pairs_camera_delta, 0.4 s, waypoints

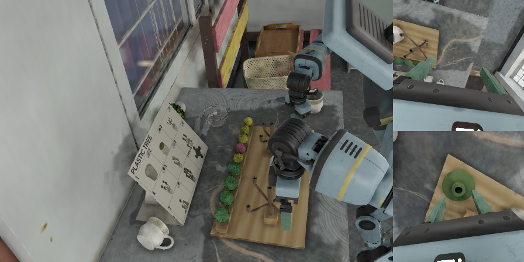R 420 -30 1629, 14 76 63, 40 54 -74, 62. L 221 176 931, 14 76 64, -27 65 -71, 110. Base. Camera 1164, -14 -76 -63

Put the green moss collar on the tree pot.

R: position x=+6 y=+42 z=+34 | L: position x=+0 y=+0 z=+0
